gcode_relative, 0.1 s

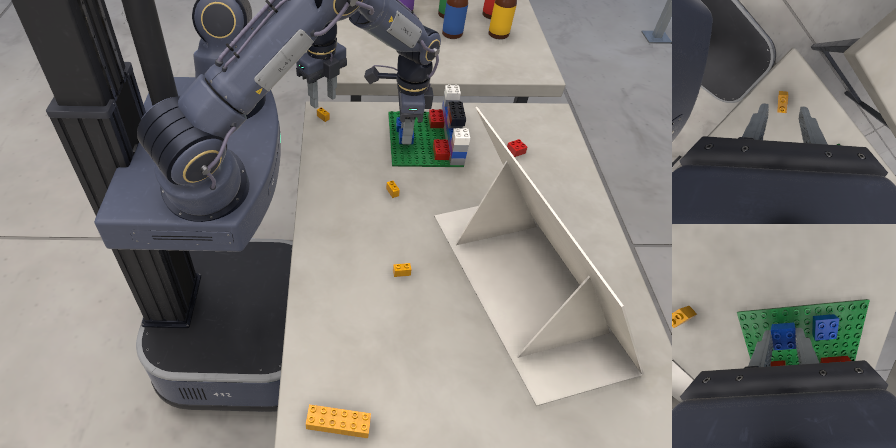R 457 107 41, -1 0 -100, 0 100 0, 30. L 265 214 57, 1 0 -100, 74 67 0, 42. Base. Camera 328 -894 851, -2 67 -75, 100 3 0

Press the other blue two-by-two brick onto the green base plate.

T1 G91 G1 X-0.7 Y0.5 Z0.2 A0.0 B0.0 C0.0 S0.0
